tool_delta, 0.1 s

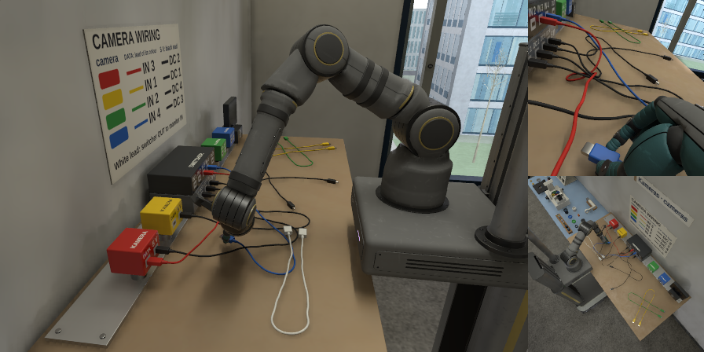R -76 462 694, -41 87 28, 57 1 82, 4, tips 12 28 104, 13 52 105, 6 38 52. Base. Camera 495, 0 41 91, 100 -1 0

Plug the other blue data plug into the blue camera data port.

R510530476497500504497t500511496i502490497m500500500
